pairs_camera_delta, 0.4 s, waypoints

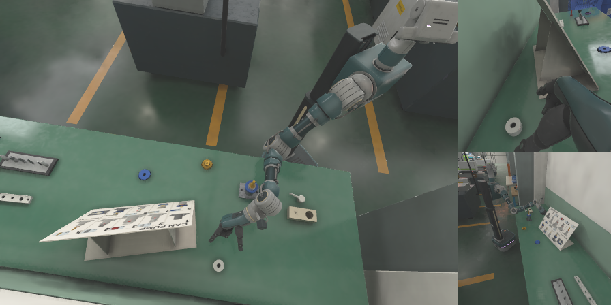R -13 332 784, -23 93 28, -97 -26 5, 68, tips 15 -10 124, 15 102 125, 6 43 74, -10 40 66, -22 39 60. Base. Camera 1753, 8 -47 -88

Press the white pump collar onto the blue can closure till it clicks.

position x=-4 y=+50 z=+47 rotation rx=-1.2 ry=+3.2 rz=+6.9 grip=+1 thumb thumb_x=+0 thumb_y=+0 thumb_z=+0 index index_x=+0 index_y=+0 index_z=+0 middle middle_x=+0 middle_y=+0 middle_z=-1 ring ring_x=+0 ring_y=+0 ring_z=+0 little little_x=+0 little_y=+0 little_z=+0 | base forward=+0 left=+0 turn_left=+0.0
